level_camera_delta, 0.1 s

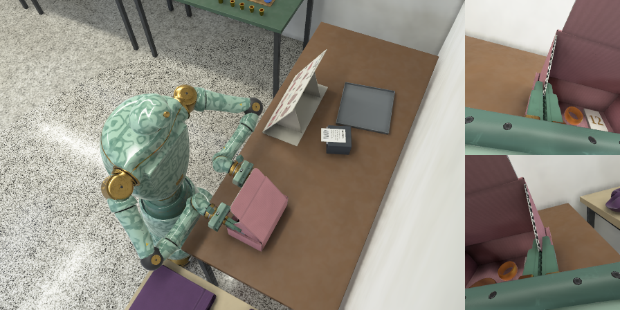R -91 1598 614, 85 17 -49, -50 1 -86, 2. L 13 1588 814, 87 17 -47, -47 -2 -88, 2. Base. Camera 1715, -6 85 52, 100 7 0

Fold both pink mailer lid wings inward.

R501504499499499499498 L500503499500500498498
